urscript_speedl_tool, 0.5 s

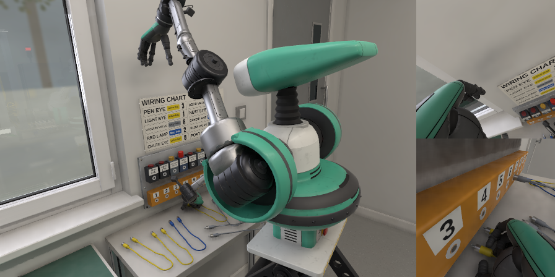R -135 665 1150, -42 85 33, 61 -1 79, 12, tips 17 28 106, 17 66 108, 7 44 74, -10 40 66, -21 39 59. L -178 -24 982, -2 100 2, 79 3 -61, 96, tips 15 12 123, 21 -106 124, 4 -106 125, -13 -107 122, -28 -104 102. Base. Camera 666, -1 27 96, 100 5 0

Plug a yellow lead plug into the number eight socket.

speedl(in_tool([-0.004, -0.006, 0.009, 0.00, 0.00, 0.00]), a=5) # right
rq_move(224) # right
set_thumb([0.000, 0.000, 0.000]) # right
set_index([0.000, 0.000, 0.000]) # right
set_middle([0.000, 0.000, 0.000]) # right
set_ring([0.000, 0.000, 0.000]) # right
set_little([0.000, 0.000, 0.000]) # right
speedl(in_tool([0.000, 0.000, 0.000, 0.00, 0.00, 0.00]), a=5) # left
rq_move(0) # left
set_thumb([0.000, 0.000, 0.000]) # left
set_index([0.000, 0.000, 0.000]) # left
set_middle([0.000, 0.000, 0.000]) # left
set_ring([0.000, 0.000, 0.000]) # left
set_little([0.000, 0.000, 0.000]) # left
set_base([0.000, 0.000, 0.000])
